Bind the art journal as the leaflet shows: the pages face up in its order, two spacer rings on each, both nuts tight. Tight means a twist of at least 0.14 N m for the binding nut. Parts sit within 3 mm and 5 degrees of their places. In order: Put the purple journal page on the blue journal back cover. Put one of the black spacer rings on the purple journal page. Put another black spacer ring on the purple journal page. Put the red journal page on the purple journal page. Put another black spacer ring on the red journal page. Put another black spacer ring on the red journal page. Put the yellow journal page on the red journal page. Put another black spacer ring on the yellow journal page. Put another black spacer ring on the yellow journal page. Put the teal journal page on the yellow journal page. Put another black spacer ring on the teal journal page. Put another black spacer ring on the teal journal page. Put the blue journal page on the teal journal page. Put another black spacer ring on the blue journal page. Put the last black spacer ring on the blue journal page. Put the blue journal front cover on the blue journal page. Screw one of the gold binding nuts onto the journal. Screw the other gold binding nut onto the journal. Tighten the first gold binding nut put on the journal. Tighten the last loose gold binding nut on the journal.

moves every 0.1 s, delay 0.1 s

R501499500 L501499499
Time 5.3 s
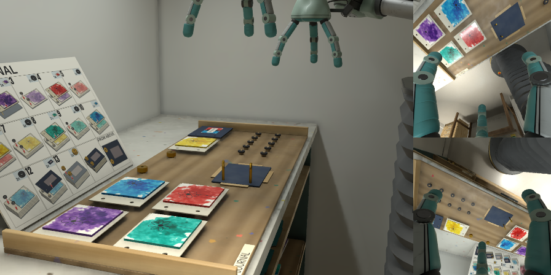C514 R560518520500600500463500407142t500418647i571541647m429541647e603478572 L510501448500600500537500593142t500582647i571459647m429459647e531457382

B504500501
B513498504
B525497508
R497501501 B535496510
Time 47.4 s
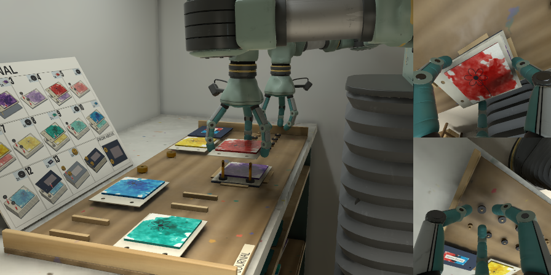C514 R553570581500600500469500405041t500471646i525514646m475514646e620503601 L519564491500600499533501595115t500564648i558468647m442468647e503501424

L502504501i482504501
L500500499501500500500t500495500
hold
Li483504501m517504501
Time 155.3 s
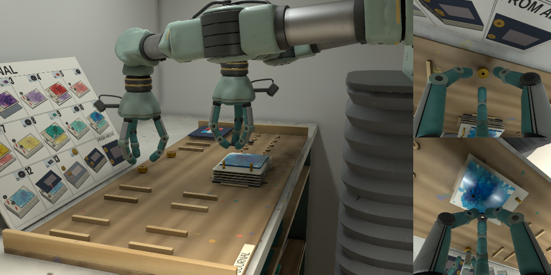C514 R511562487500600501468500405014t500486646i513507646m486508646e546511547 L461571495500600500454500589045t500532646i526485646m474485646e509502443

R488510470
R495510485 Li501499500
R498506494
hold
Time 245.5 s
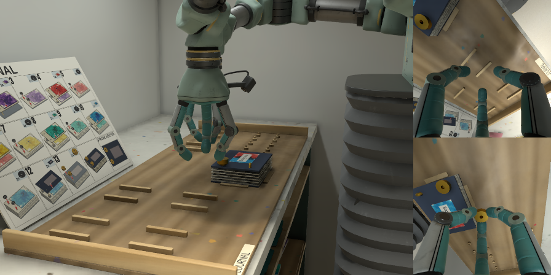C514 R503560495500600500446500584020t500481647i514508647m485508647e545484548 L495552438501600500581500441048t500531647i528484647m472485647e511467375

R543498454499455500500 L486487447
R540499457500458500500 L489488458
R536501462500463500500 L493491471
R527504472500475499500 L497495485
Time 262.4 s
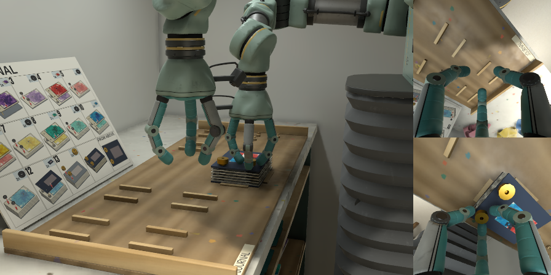C514 R520567474500600500499500600031t500477647i521511646m480511647e541485538 L490548420501600500581499441048t500532647i528484646m472484647e519467360

R501499501500436500500
R502499501500435500500
R502498501500435500500
R502498501500435500500
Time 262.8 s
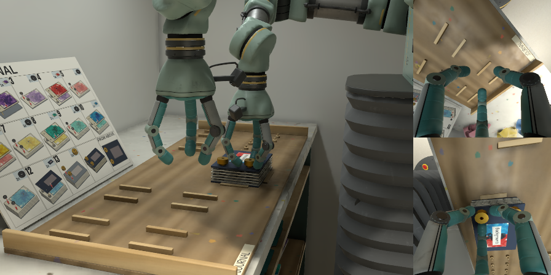C514 R521567474500600500427500568031t500477647i521511646m480511647e541481536 L490548420501600500581499441048t500532647i528484646m472484647e519467360

R501498501500436500500e500494496
R501499500500436500500
R501499500500435500500
R501499500500435500500
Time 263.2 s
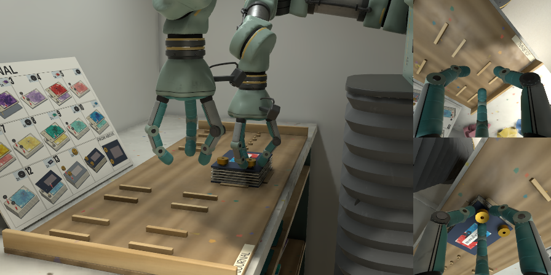C514 R521567474500600500400500495031t500477647i521511646m480511647e541478534 L490549420501600500581499441048t500532647i528484646m472484647e519467360

R501499501500439500500
R501499501500458500500
R501498501500479500500
hold
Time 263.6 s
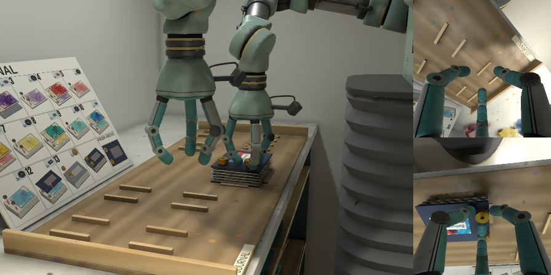C514 R521567474500600500424500435031t500477647i521511646m480511647e541475533 L490548420501600500581499441048t500532647i528484646m472484647e519467360

hold
hold
R502499500500503500500t500504500i497499500m504498500
R502499500500508500500t500505500i496498500
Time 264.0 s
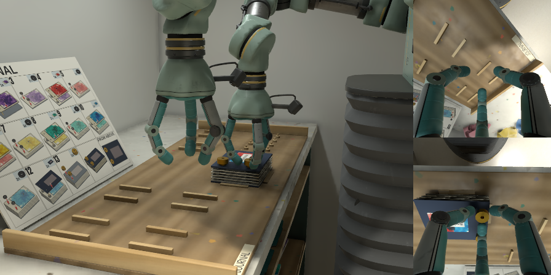C514 R521567474500600500425500433029t500478647i520511646m480511647e541475533 L490548420501600500581499441048t500532647i528484646m472484647e519467360

R502499500500526500500t500505500m504498500
R501499501500546500500t500505500i496498500m504497500
R501499501500559500500t500501500i496498500m502499500
R501499501500564500500t500500499i496498500m500500499
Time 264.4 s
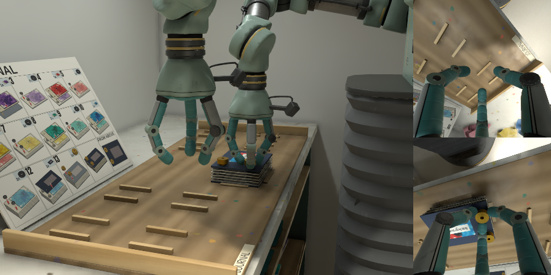C514 R521567474501600500403501474021t500482647i517509647m484509647e541477534 L490548420501600500581499441048t500532647i528484646m472484647e519467360

R501499500500564501500t500505498i496498498m504498498
R501499501500565501500t500511496i490495495m510494495
R501499501500565500500t500515494i484493491m516490492
R501499501500565500500t500514493i483492490m516489491e499517506
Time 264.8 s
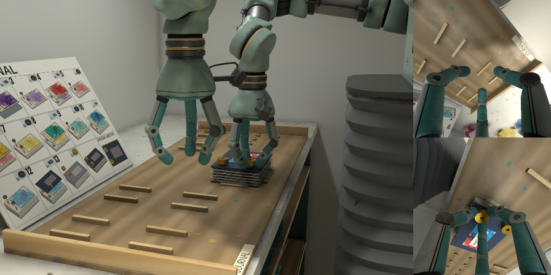C514 R521567474500600500415500552019t500483647i516508646m486510646e541480535 L490548420501600500581499441048t500532647i528484646m472484647e519467360

R501499501500565500500
R501499501500565501500i484493491m515489491
R501499501500565501500t500513494
R502499501500564500500
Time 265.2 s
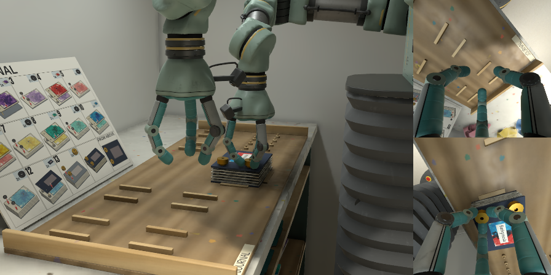C514 R520567474500600500479500598018t500483646i515507646m485509646e541486538 L490548420501600500581499441048t500532647i528484646m472484647e519467360

R502499501500564500500
R501499501500565500500
R501499501500565500500
R501499500500565500500
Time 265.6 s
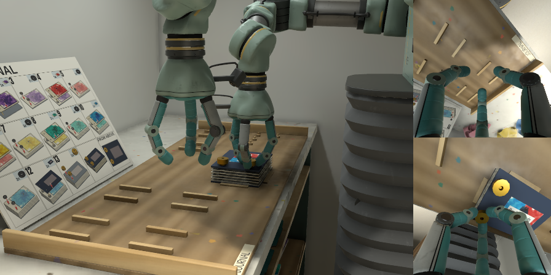C514 R521567474500600500556500583018t500483646i515507646m485509646e541491539 L490548420501600500581499441048t500532647i528484646m472484647e519467360

R501499500500565500500i484494492m515488491
R501499501501565500500
R501499501500564500500
R501499500500564500500
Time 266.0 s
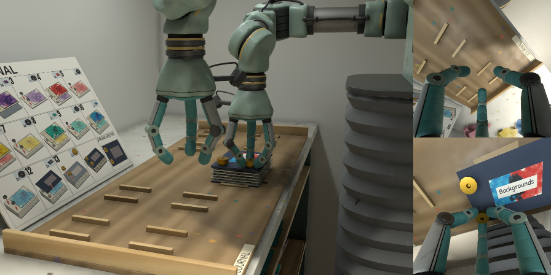C514 R521567474500600500599500517018t500484646i515508646m485509646e541496540 L490548420501600500581499441048t500532647i528484646m472484647e519467360

R501499500500564500500
R501499500501565500500e502523501
R501499500501565500500i483494491m515488491
R501499500500565500500
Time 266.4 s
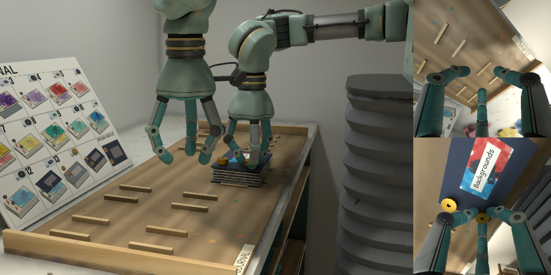C514 R521567474500600500580500440018t500484646i515508646m485509646e542504541 L490548420501600500581499441048t500532647i528484646m472484647e519467360

R501499500500565500500
R501499500500564501500
R500499500501564500500
R500499500500564500500
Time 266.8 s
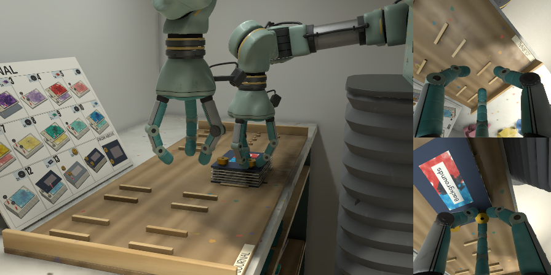C514 R521567474500600500513500401018t500484646i515508646m485509646e543511540 L490548420501600500581499441048t500532647i528484646m472484647e519467360

R500499500500565500500
R500499500500561501500
R500499500500542501500
R500499501500521500500
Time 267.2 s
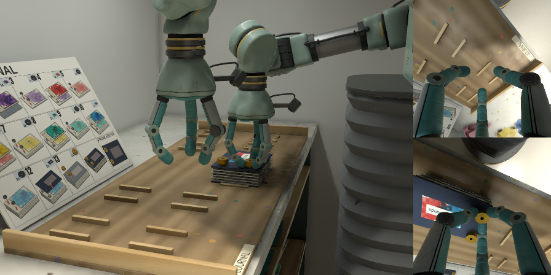C514 R521567474500600500443500418018t500484646i515508646m485509646e544518539 L490548420501600500581499441048t500532647i528484646m472484647e519467360

R500499501500506500500
hold
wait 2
R501499501500500500500
hold
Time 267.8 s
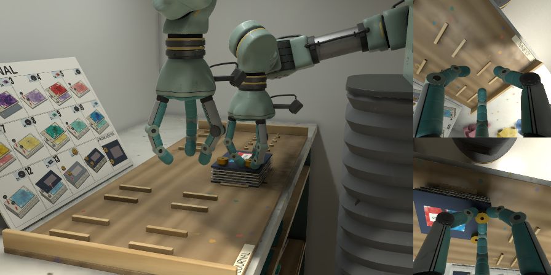C514 R521567474501600500439500421018t500484646i515508646m485509646e544519539 L490548420501600500581499441048t500532647i528484646m472484647e519467360

Rm514487491
hold
Rt500509496i487496494m510491494
R500499501500496501500t500503499i496499499m503498499
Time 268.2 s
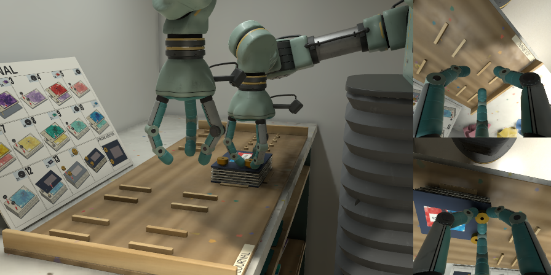C514 R521567474501600500438500422018t500484646i515509646m485509646e544519539 L490548420501600500581499441048t500532647i528484646m472484647e519467360

R500499501500489501500t500499500i501500500m500501500
R500499501500470501500t500498500i502501500m499501500
R500500501500451500500t500497500i503501500m497502500
R500499500500439500500t500497500i503502500m496502500
